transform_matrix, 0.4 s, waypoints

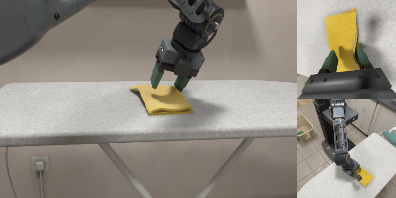R 640 -293 924, 37 29 -88, 14 -96 -26, 53. Camera -102 -150 1123, 94 -12 -30, -12 -99 2
matrix: 0.917 0.137 0.374 0.640 0.025 -0.957 0.289 -0.293 0.397 -0.256 -0.881 0.924; gripper: 0.053

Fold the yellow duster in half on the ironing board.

matrix: 0.919 0.159 0.360 0.623 0.058 -0.959 0.276 -0.307 0.389 -0.233 -0.891 0.959; gripper: 0.066
